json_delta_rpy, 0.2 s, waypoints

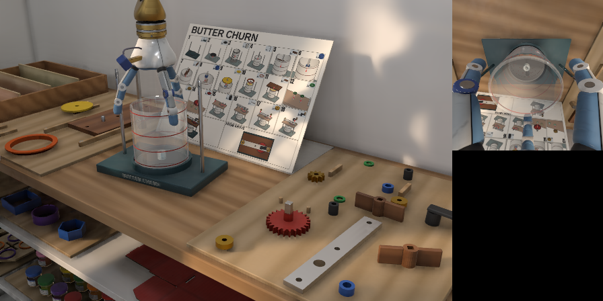R 455 -260 146, 0 0 -100, 34 94 0, 142, tips 0 -82 147, 71 41 147, -71 41 147. Base. Camera -222 -1013 475, 71 59 -39, 64 -77 -1

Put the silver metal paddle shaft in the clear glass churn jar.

{"arm": {"position": {"x": -0.2, "y": -0.6, "z": 31.4}, "thumb": {"thumb_x": 0.0, "thumb_y": -0.7, "thumb_z": -0.2}, "index": {"index_x": 0.3, "index_y": 0.1, "index_z": -0.1}, "middle": {"middle_x": 0.2, "middle_y": 0.0, "middle_z": 0.1}}}
